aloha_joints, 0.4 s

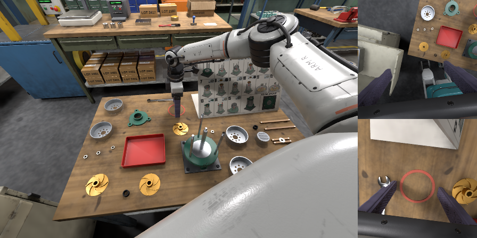R joints 98 29 -124 62 -69 68 -41, 586 -266 20, 0 0 -100, -92 38 0, 100. L joints 144 31 -103 77 -47 115 -130, 396 192 462, 0 0 -100, 0 -100 0, 128. Torso joints 336. Base. Head -29 49. Camera 139 -37 503, 58 -31 -75, -48 -88 0
[2.517, 0.549, -1.803, 1.349, -0.826, 2.007, -2.267, 1.00, 1.705, 0.503, -2.159, 1.083, -1.198, 1.179, -0.710, 0.78, 0.336, 0.000, 0.000, 0.000, -0.498, 0.851]

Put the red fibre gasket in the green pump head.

[2.517, 0.549, -1.803, 1.349, -0.826, 2.007, -2.267, 1.00, 1.690, 0.502, -2.161, 1.082, -1.204, 1.164, -0.707, 0.78, 0.336, 0.000, 0.000, 0.000, -0.497, 0.852]
